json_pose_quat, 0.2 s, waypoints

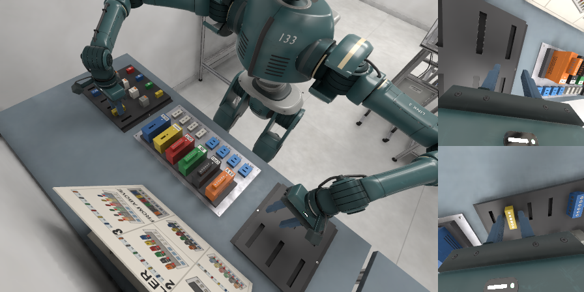R 477 -314 22, 0 0 -100, 0 -100 0, 30. L 408 330 63, 26 -33 -91, 0 -94 34, 46. Base. Camera 689 272 668, -46 -29 -84, -66 74 11
{"right": {"position": [0.477, -0.314, 0.022], "rotation": [0.001, 1.000, 0.002, 0.000], "gripper": 0.030}, "left": {"position": [0.408, 0.330, 0.063], "rotation": [0.171, 0.977, 0.022, 0.129], "gripper": 0.046}, "base": [0.000, 0.000, 0.000]}

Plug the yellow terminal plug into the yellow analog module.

{"right": {"position": [0.477, -0.314, 0.014], "rotation": [0.000, 1.000, 0.000, 0.000]}, "left": {"position": [0.407, 0.330, 0.064]}, "base": [0.001, 0.000, 0.000]}
